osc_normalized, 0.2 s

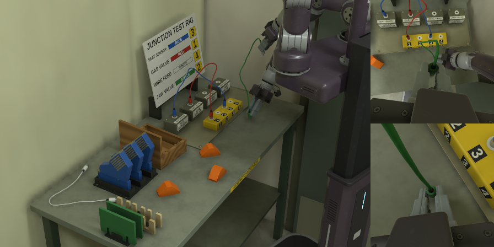R 440 -54 37, 5 56 -82, 100 -8 1, 15. L 356 -7 401, 56 1 -83, 1 -100 0, 15. Base. Camera -1076 1699 1381, 64 -57 -52, -67 -75 0

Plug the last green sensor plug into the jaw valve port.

[0.001, 0.001, 0.032, 0.000, 0.000, 0.000, 1.00, 0.000, 0.000, 0.000, 0.000, 0.000, 0.000, 1.00, 0.000, 0.000, 0.000]
